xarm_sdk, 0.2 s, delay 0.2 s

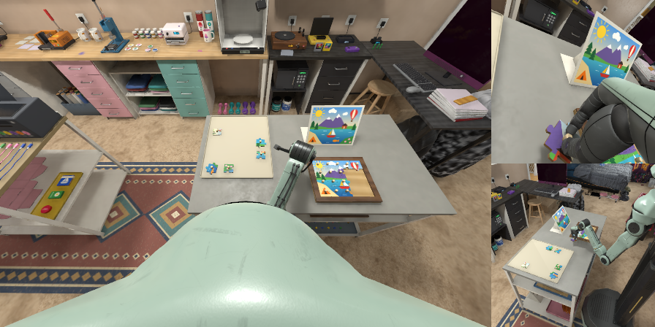R 545 -267 83, -1 1 -100, 78 -62 -1, 0, tips 19 44 148, 22 69 150, 8 54 76, -14 51 68. Base. Head 0 57. Camera 99 -18 774, 54 1 -84, 0 -100 -1
arm.set_servo_cartesian([545.0, -267.5, 83.2, -179.3, 0.2, 51.3])
arm.set_gripper_position(0)
arm.move_thumb(19.1, 43.8, 148.2)
arm.move_index(22.1, 68.6, 150.2)
arm.move_middle(8.0, 53.8, 76.4)
arm.move_ring(-13.6, 50.7, 67.8)
base.move(0.0, 0.0, 0.0)
head.move(0.0, 57.3)

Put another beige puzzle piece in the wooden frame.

arm.set_servo_cartesian([538.5, -356.9, 83.4, -179.6, 0.0, 65.2])
arm.move_thumb(20.4, 55.3, 144.8)
arm.move_index(23.5, 56.9, 146.3)
arm.move_middle(7.9, 53.5, 76.4)
arm.move_ring(-13.5, 50.5, 67.8)
base.move(-0.1, 0.0, 0.0)
